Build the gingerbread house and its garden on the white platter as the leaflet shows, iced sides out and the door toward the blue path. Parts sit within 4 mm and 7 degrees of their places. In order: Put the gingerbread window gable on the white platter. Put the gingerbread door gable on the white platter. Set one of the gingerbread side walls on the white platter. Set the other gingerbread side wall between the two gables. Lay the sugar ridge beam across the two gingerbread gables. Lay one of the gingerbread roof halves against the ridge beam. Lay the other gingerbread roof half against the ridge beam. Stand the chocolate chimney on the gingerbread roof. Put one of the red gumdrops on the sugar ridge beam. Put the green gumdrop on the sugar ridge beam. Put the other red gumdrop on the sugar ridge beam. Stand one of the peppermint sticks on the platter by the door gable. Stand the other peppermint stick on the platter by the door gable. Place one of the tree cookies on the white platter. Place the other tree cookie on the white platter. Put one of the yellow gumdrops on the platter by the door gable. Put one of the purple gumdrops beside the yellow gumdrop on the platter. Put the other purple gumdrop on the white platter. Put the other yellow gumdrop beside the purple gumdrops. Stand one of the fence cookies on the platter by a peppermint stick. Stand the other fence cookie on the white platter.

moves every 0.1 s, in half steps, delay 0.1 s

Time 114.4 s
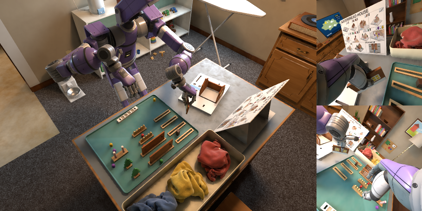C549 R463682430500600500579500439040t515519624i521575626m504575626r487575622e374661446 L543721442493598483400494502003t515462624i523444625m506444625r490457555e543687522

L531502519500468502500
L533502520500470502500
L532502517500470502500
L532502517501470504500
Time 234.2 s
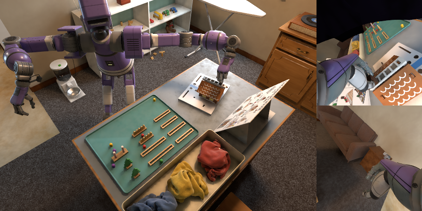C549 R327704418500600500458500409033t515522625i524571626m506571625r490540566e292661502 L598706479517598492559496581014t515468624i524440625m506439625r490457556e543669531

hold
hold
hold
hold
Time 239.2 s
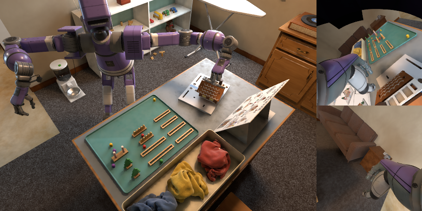C549 R327705418500600500458500409033t515522625i524571626m506571625r490540566e292662502 L583701467509599488562504578029t515475624i524431625m506431625r490460566e542669535

L419506436498510500500
L419510436498508500500
L418514434498508502500e504494490
L421516437500508502500
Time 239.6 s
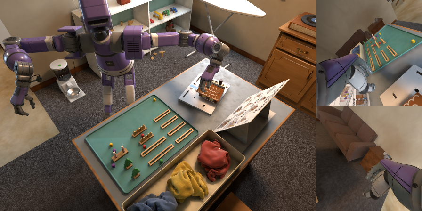C549 R327705418500600500458500409033t515522625i524571626m506571625r490540566e292662502 L565702454509599487567504574029t515475624i524431625m506431625r490460566e542670535

L421520437500508500500
L421520435498508500500
L421518435498508500500
L421516437498506500500
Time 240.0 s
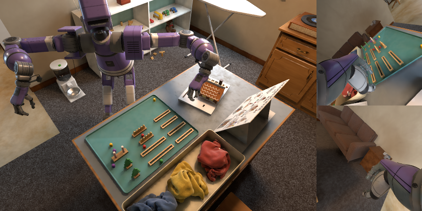C549 R327705418500600500458500409033t515522625i524571626m506571625r490540566e292662502 L549706440508599487571504570029t515475624i524431625m506431625r490460566e543669530

L423516439498506500500
L423518441500508500500
L425520439500508500500
L423520439498508500500
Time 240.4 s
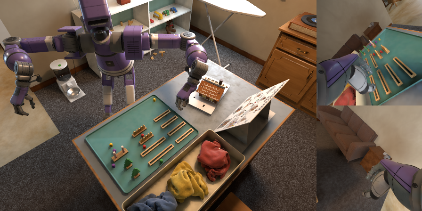C549 R327705418500600500458500409033t515522625i524571626m506571625r490540566e292662502 L532709426508599486575503566029t515475624i524431625m506431625r490460566e544667520

L423520439498508500500
L421518437498506500500
L423518437498506500500
L419520436498508500500
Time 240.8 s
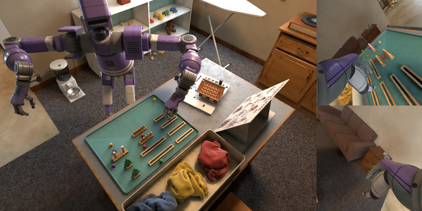C549 R327705418500600500458500409033t515522625i524571626m506571625r490540566e292662502 L515713413508599485578503562029t515475624i524431625m506431625r490460566e543664505

L421518438498508500500
L417518438500508500500
L421520440500506500500
L423524441498506500500
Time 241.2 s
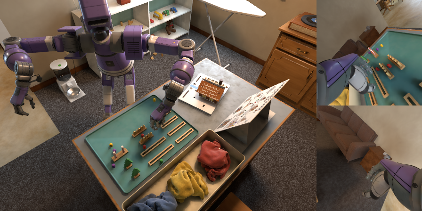C549 R327705418500600500458500409033t515522625i524571626m506571625r490540566e292662502 L498717399507599485582503557029t515475624i524431625m506431625r490460566e539661487

L426530445498506500500
L440544456498506500500e460494437
L459560467
L479560480e475508466
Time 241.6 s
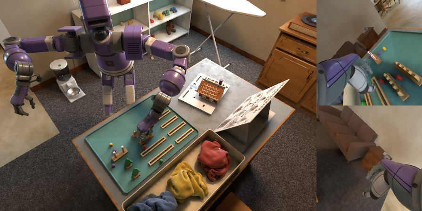C549 R327704418500600500458500409033t515522625i524571626m506571625r490540566e292662502 L482725388507599485584503554029t515475624i524431625m506431625r490460566e530660471

L489556492
L497536495
L498522498
L500510500
